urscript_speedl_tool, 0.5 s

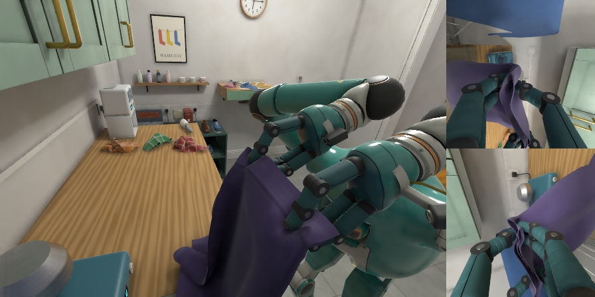R 64 167 292, -87 42 -25, 41 91 8, 0, tips 0 -11 145, 12 4 147, -12 4 146. L 88 177 175, -88 41 -25, -41 -91 -7, 0, tips 0 -6 141, 12 -22 146, -12 -21 145. Base. Camera 1433, 1 44 90, 100 -3 0

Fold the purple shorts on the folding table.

speedl(in_tool([-0.009, 0.077, -0.059, -0.11, 0.02, -0.04]), a=5) # right
rq_move(255) # right
set_thumb([0.000, 0.000, 0.000]) # right
set_index([0.000, 0.000, 0.000]) # right
set_middle([0.000, 0.000, 0.000]) # right
speedl(in_tool([0.009, -0.083, -0.058, 0.10, -0.02, -0.04]), a=5) # left
rq_move(255) # left
set_thumb([0.000, 0.000, 0.000]) # left
set_index([0.000, 0.000, 0.000]) # left
set_middle([0.000, 0.000, 0.000]) # left
set_base([0.000, 0.000, 0.000])
